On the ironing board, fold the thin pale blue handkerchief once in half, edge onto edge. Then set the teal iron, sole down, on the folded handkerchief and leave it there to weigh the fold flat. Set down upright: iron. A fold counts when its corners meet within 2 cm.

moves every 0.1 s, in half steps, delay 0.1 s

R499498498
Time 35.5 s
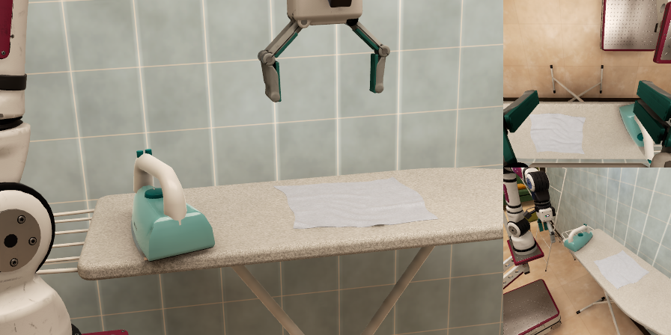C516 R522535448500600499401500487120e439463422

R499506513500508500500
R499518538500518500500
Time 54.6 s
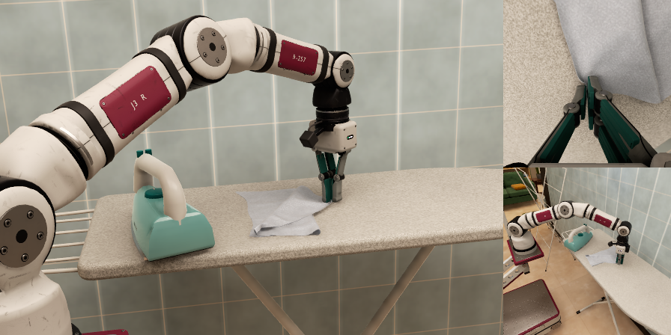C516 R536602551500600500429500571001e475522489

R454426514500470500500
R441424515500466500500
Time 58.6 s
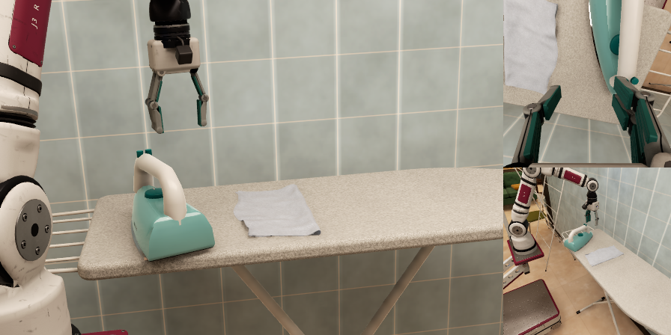C516 R462559530501600501407501463074e433470450

R449498429498488501500
R461498445498492501500
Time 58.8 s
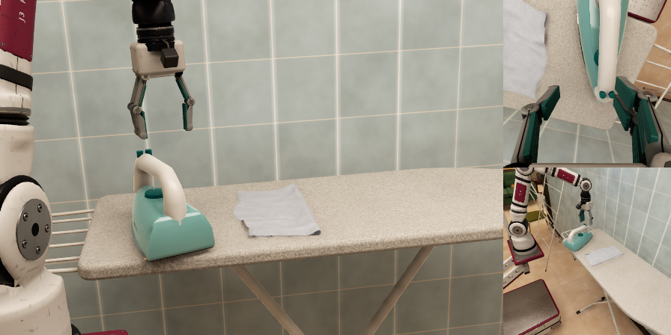C516 R456559522501600501409501458074e431467443

R475498463498494501500
R489498481
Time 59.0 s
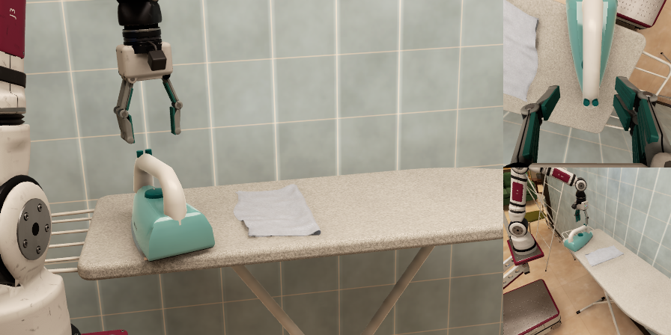C516 R453559518501600500410501456074e430465439

R497496493501498502503
hold
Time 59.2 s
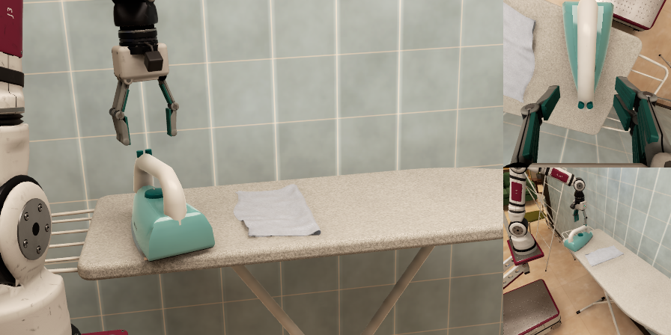C516 R453559517500600501411500455074e430465438

hold
hold
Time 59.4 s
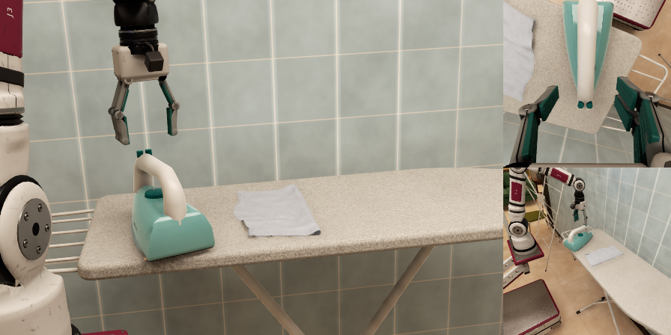C516 R453559517500600501411500455077e430465438

hold
R502524495500502500493
R506552493500504500479
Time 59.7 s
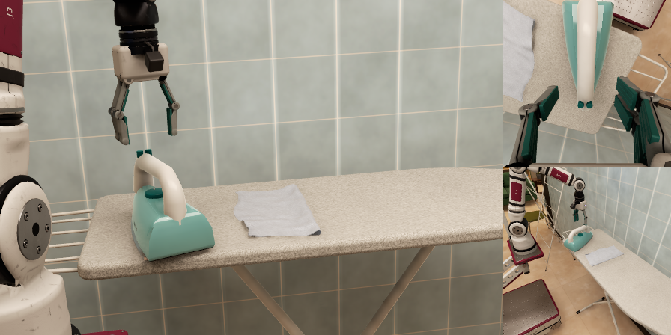C516 R453559517500600501411500455077e430465439

R504566494
R503562497500502500500
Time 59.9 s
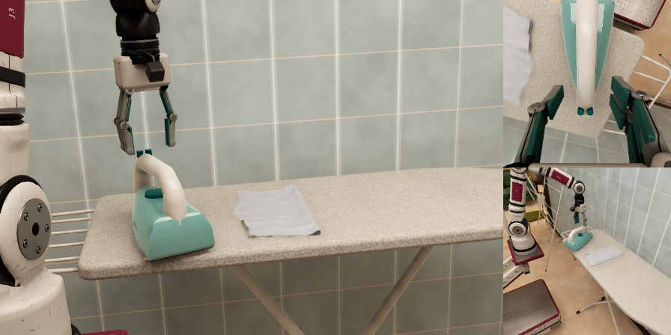C516 R453567517500600500410500457056e431466442

R501552497
R501538497
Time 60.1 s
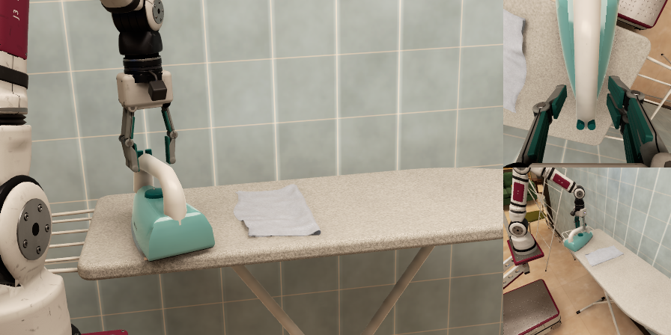C516 R453574517500600500410500457056e431467445

R499516498
R499502498
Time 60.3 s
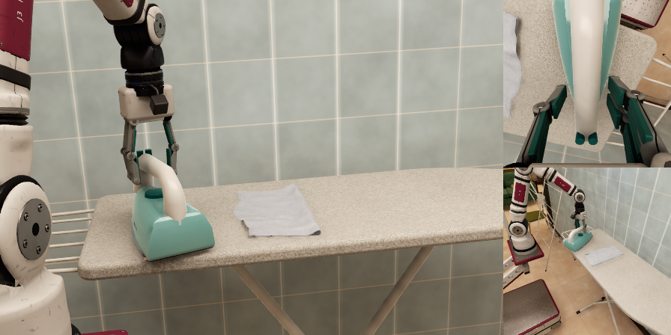C516 R453578517500600500410500457056e431468446

hold
R501496497500500500460
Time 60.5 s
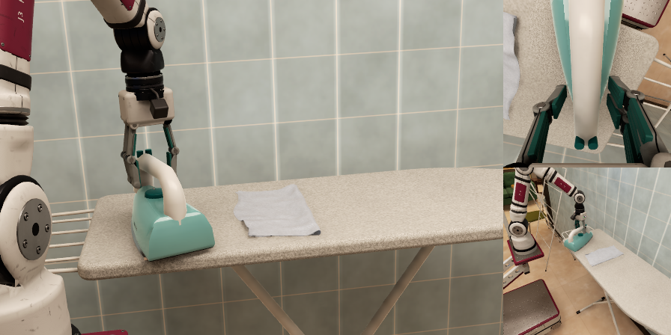C516 R453578517500600500410500457056e431468446

R501496497500500500460
R499496498500500500460
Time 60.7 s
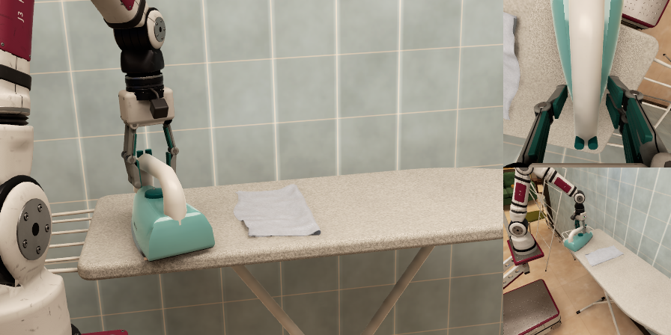C516 R453578517500600500410500457036e431468446

R499496498500500500463
hold
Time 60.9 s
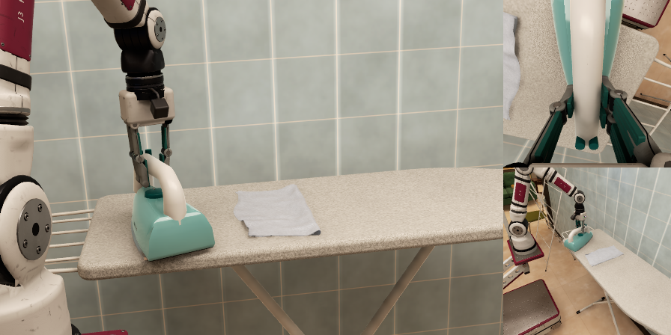C516 R454578517500600500410500457027e432468446

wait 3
R499478498
R500460500
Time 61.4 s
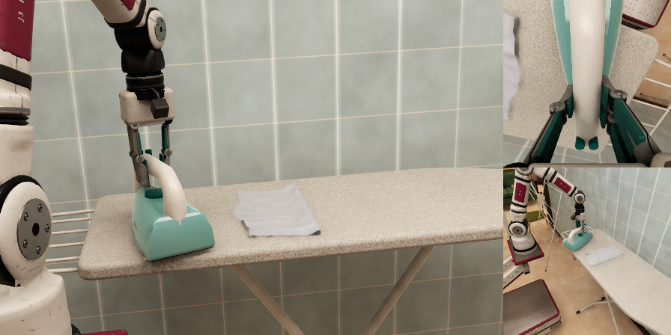C516 R453578516500600500410500457027e431468446

R511446504
R518438507
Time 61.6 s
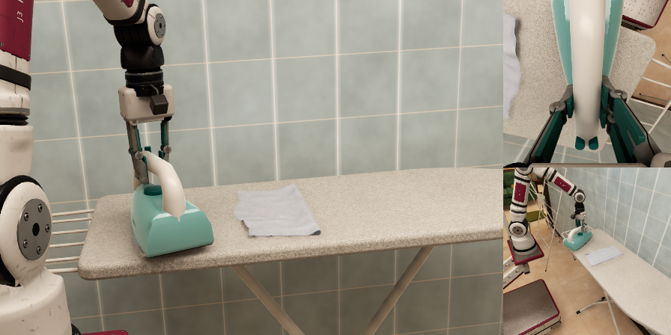C516 R453574517500600500410499457027e431467444

R525450507
R523470507
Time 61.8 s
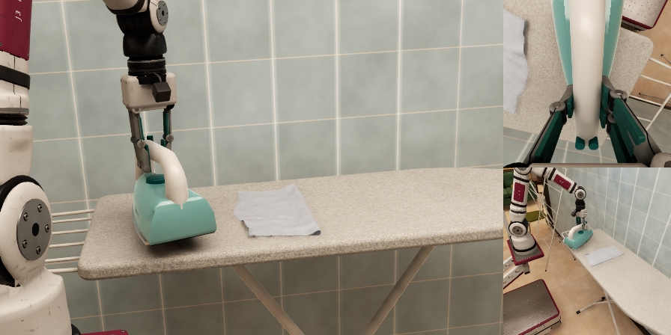C516 R456568518500600500410499457027e432467443

R515486504
hold
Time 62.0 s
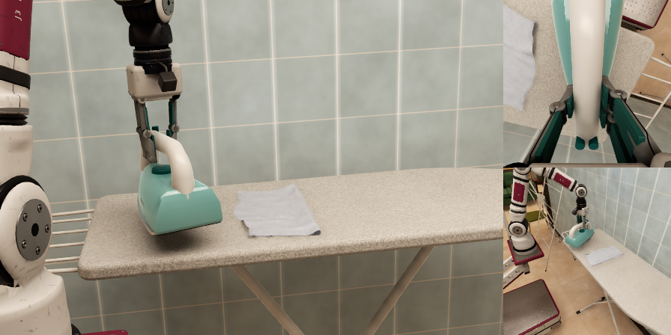C516 R458567519500600500410500457027e432467444

hold
R520488506500504500500
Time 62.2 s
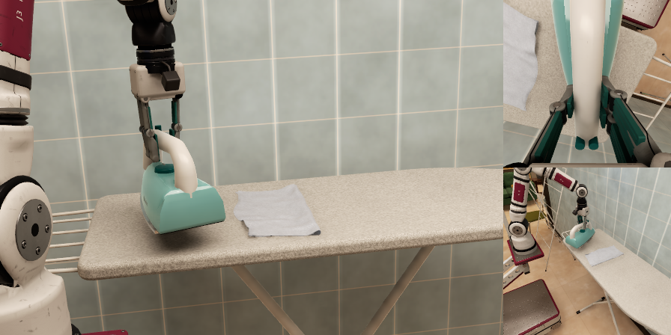C516 R459567519500600500410500457027e432467444

R546488515500508500500
R572490525499514498500
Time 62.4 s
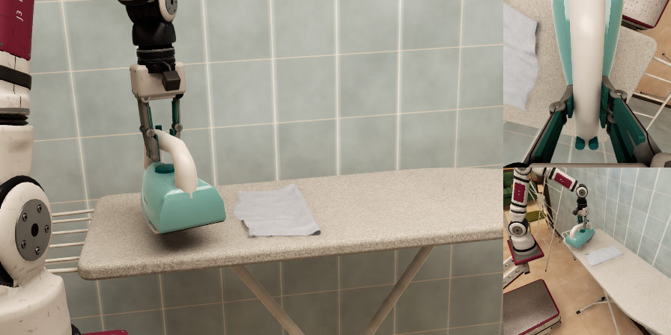C516 R461567520499600500409499459027e434468447

R584490531501518497500
R593490533502518499500
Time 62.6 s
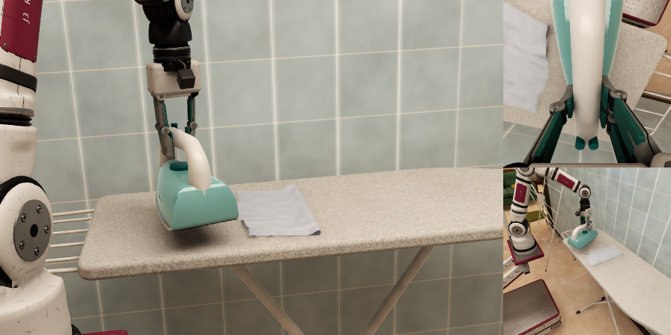C516 R469567523500600499407499464027e437471452

R593488533502518499500
R593488533499518498500
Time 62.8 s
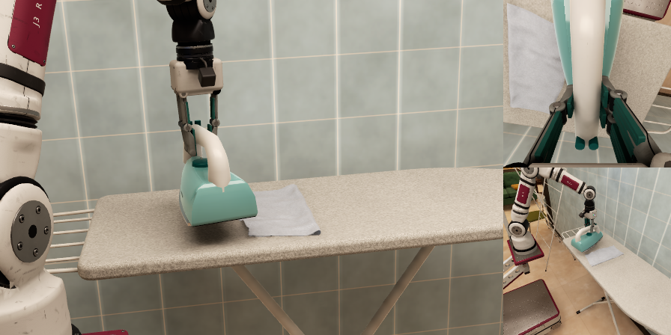C516 R479567527499600500404499471027e441474457

R591490534501518497500
R591490532502518499500
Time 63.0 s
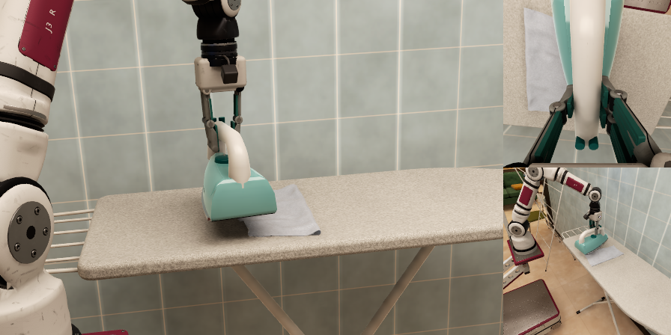C516 R490567531500600499403499478027e446478463

R585492530502518499500
R567504523501514497500
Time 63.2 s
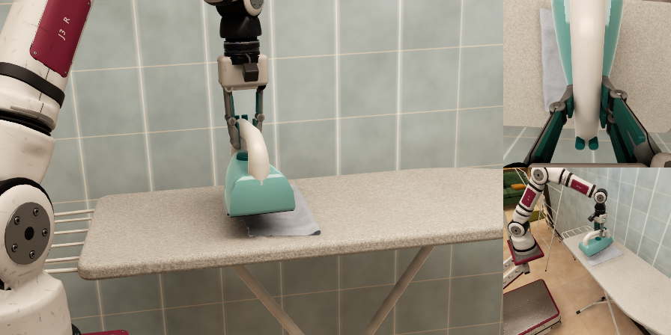C516 R500567535499600499401499485027e451483468

R542520516501508497500
R518526507
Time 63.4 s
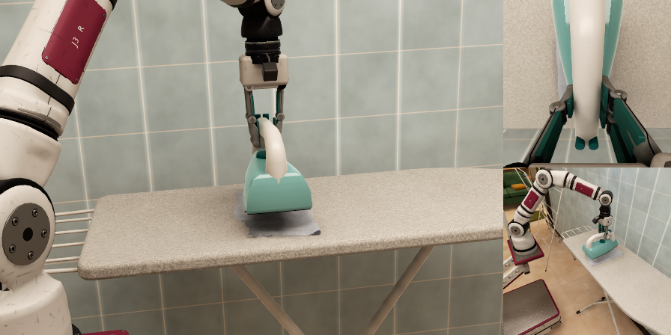C516 R506570538500600500401500489027e454486471

R504524500
R497516497
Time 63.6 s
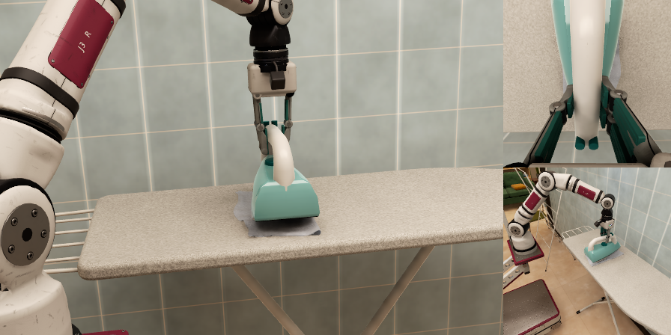C516 R508574538500600500401500490027e455488472

R497518497500500500534
R497508499
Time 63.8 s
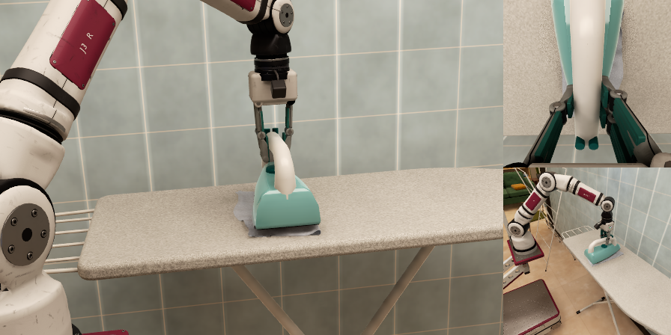C516 R508577538500600500401500490027e456488472

hold
hold
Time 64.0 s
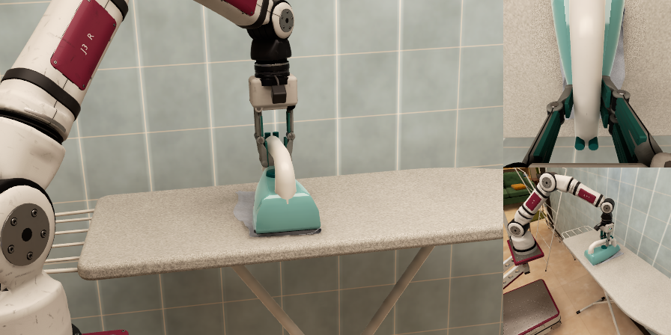C516 R508577538500600500401500490052e456488472

hold
hold
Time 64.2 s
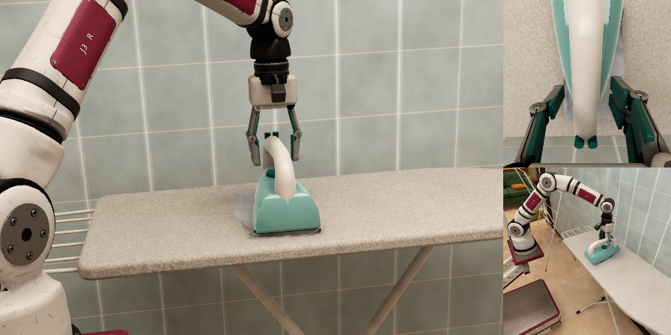C516 R508578538500600500401500490062e456488473

hold
hold
R498474496500500500509
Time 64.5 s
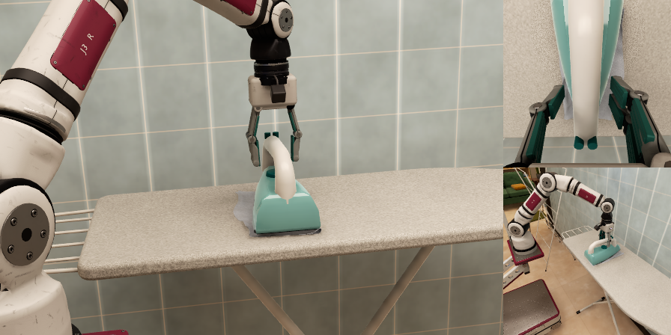C516 R508578538500600500401500490062e456488473

R498448496500500500530
R498422496
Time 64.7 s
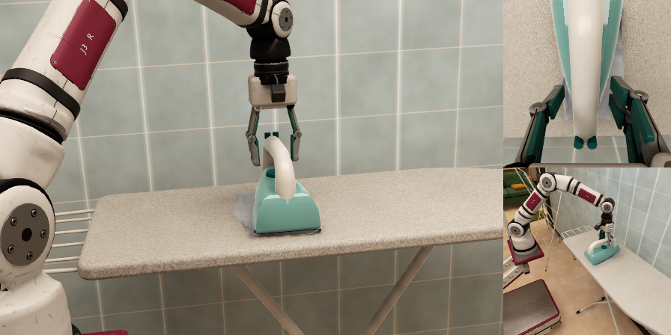C516 R508574538500600500401500490068e455487471

R499410498500500500535
R499404498
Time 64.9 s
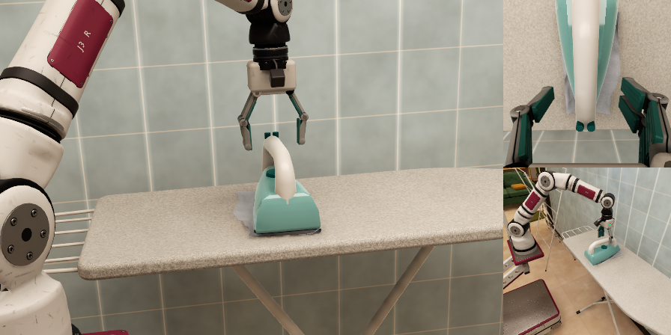C516 R508566538500600500401500490095e454485470

R499416498500500500518
R498438496
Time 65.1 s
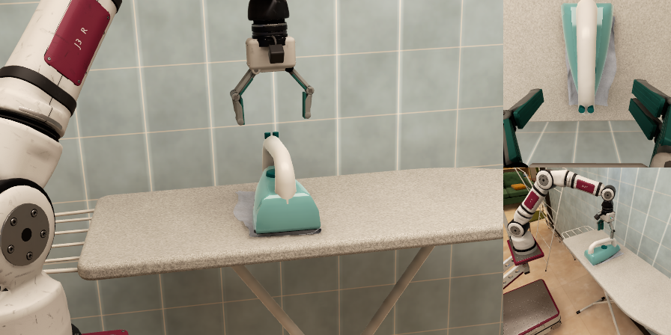C516 R508556538500600500401500490114e454484469

R498456496
R499478498
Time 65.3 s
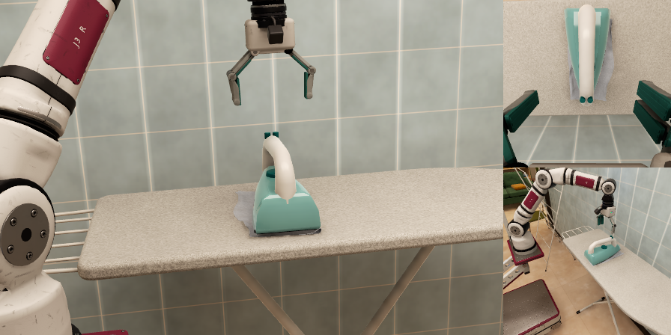C516 R508550538501600500401501490120e454484468

hold
hold
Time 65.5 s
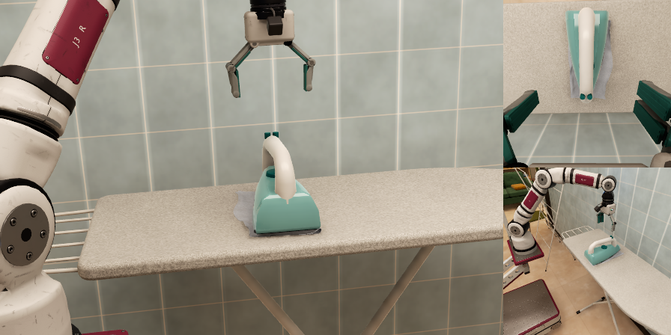C516 R508549538500600500401500490120e454484468

hold
hold
